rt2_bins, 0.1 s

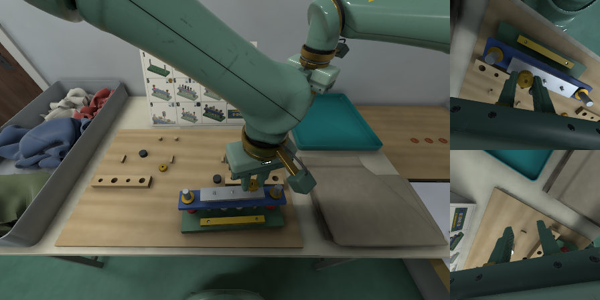R 579 -201 198, 0 0 -100, -74 -67 0, 39. L 361 -60 162, 0 0 -100, -28 96 0, 25. Base. Head 0 50. Camera 173 0 498, 64 0 -77, 0 -100 0

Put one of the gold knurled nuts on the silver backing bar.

0 128 128 128 128 128 128 163 129 129 126 128 128 128 255 128 128 128 128 128
